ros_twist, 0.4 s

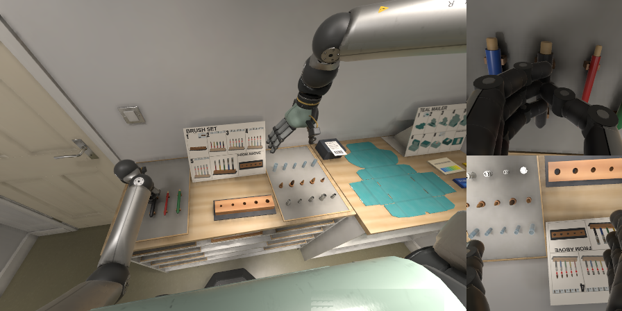R 492 -267 378, 0 0 -100, 0 100 0, 126, tips 0 -75 145, 23 74 147, 0 74 147, -23 74 147. L 534 329 56, 4 0 -100, 0 -100 0, 0, tips 0 4 141, 23 -2 144, 0 -8 146, -23 -2 144. Base. Head -8 48. Camera 131 -11 750, 66 -9 -75, -14 -99 0

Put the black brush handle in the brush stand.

right_twist: {linear: {x: 0.002, y: 0.000, z: -0.001}, angular: {x: 0.00, y: 0.00, z: 0.00}}
right_gripper: {position: 0.126}
right_thumb: {thumb_x: 0.000, thumb_y: 0.000, thumb_z: 0.000}
right_index: {index_x: 0.000, index_y: 0.000, index_z: 0.000}
right_middle: {middle_x: 0.000, middle_y: 0.000, middle_z: 0.000}
right_ring: {ring_x: 0.000, ring_y: 0.000, ring_z: 0.000}
left_twist: {linear: {x: 0.002, y: 0.000, z: -0.001}, angular: {x: 0.00, y: 0.00, z: 0.00}}
left_gripper: {position: 0.000}
left_thumb: {thumb_x: 0.000, thumb_y: 0.009, thumb_z: 0.005}
left_index: {index_x: 0.000, index_y: -0.008, index_z: 0.002}
left_middle: {middle_x: 0.000, middle_y: -0.009, middle_z: 0.003}
left_ring: {ring_x: 0.000, ring_y: -0.007, ring_z: 0.002}
cmd_vel: {linear: {x: 0.000, y: 0.000}, angular: {z: 0.000}}
head: {pan: 0.00, tilt: 0.00}
